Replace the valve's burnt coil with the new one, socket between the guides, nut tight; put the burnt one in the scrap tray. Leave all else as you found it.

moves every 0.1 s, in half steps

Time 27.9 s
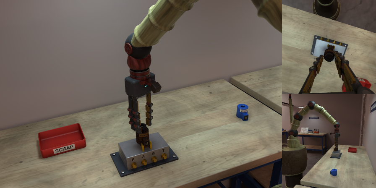C527 R496638466500600500416500445043e549506402

R503498500500614500500
R503496500500612500500
R503496500500612500500
R501496498500614500500
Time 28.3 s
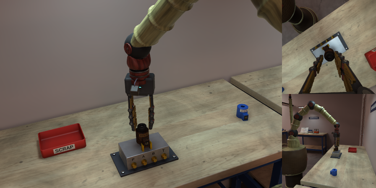C527 R496638466500600500401500514043e549506402

R501496498499614502500
R503496500499612502500
R504496501500612500500
R503496500498614499500
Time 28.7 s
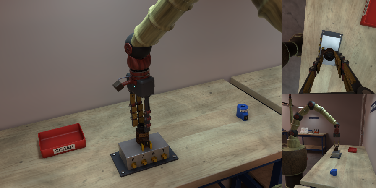C527 R496638466500600500444500583043e549506402

R501496498500614500500
R503498500500612500476
R503498500500612500500
R503496500500606500500
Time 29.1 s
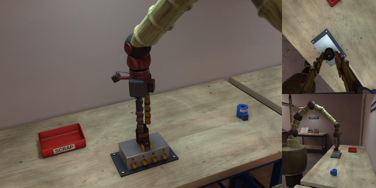C527 R496638466500600500533500594043e549506402

R503496500500568500500
hold
hold
hold
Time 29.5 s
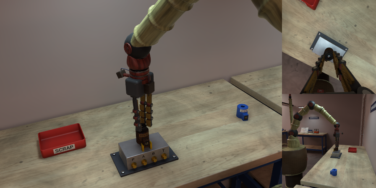C527 R495638466500600500559500580031e549506402

hold
hold
R503498500500454500500
R503498500500410500500
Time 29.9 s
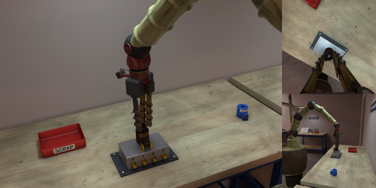C527 R495638466501600500549500587030e549506402

R503496500499390502500
R501496498499388502500
R502496497500388500500
R502496497499388502500
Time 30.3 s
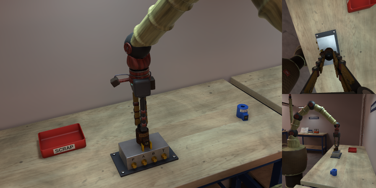C527 R496638467501600500471500596030e549506402

R502496497499388502500
R502496494500388500500
R502496494500388500500
R503496492499388502500
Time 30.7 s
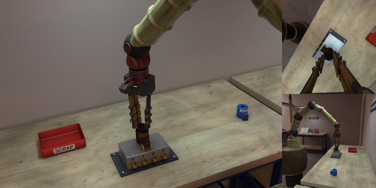C527 R495638467501600500410500544030e549506402

R505496494499388502500
R506496492499388502500
R506496492499388502500
R506496492499388502500
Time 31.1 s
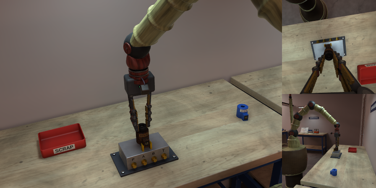C527 R495638467500600501407500464030e549506401

R508496493498388499500
R508496493498388499500
R509496494498388499500
R509496494500388497500
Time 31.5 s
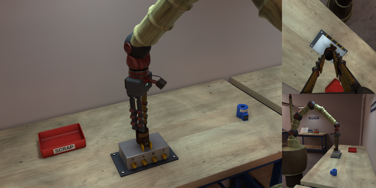C527 R495638467499600501463500407030e550506401

R509496494500388497500
R511496496500388497500
R511496496501388498500
R510496497501388498500
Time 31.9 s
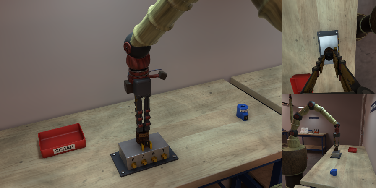C527 R495638467499600500542500409030e550506401

R510496497501388498500
R508496499503388500500
R508496499503388500500
R508496499503386500500
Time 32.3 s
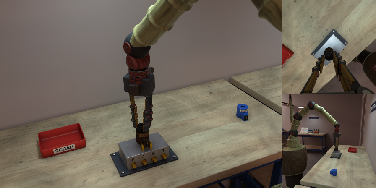C527 R495638466500600500595500469030e549506401

R507496500502386501500
R507496500502394501513
R507496500500428500500
R504496501500466500500
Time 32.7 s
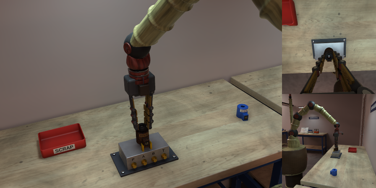C527 R495638466501600500592500539031e549506401

R504496501500488500500
hold
hold
hold
Re490490513
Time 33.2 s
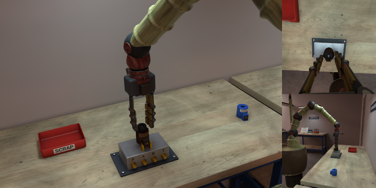C527 R495638466501600500590499544044e549506401

Re490490513
Re490490513
Re492494511
Re492494511
Re492494511
R503496500500508500500
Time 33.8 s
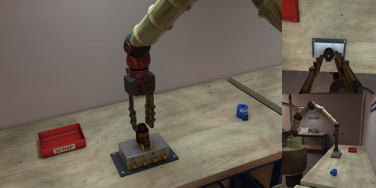C527 R495638466501600500590500544044e549506402

R503498500500546500500
R503498500500588500500
R503498500500610500500
R503496500500612500500
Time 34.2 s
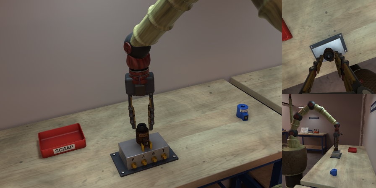C527 R495638467501600500600499492044e549506402

R503498500500612500500
R503498500500614500500
R503498500500614500500
R503496500500612500500
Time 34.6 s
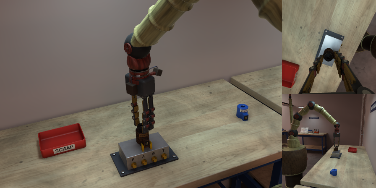C527 R495638467500600500562500421044e549506402

R503496500500612500500
R503496500500614500500
R501496498500614500500
R501496498499612502500
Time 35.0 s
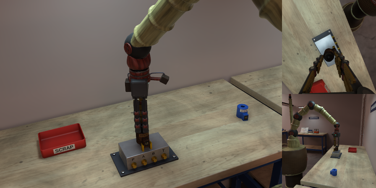C527 R495638466500600500483500401044e549506401

R503498500497612500500
R506498499498612499500
R503498500500612500500
R501496498500614500500
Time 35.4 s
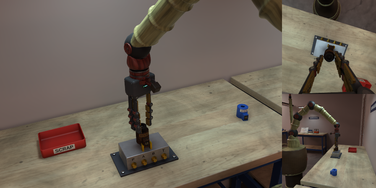C527 R495638466500600500417500445044e549506401

R503496500500614500500
R503498500500612500500
R503498500499612502500
R503498500497614500500
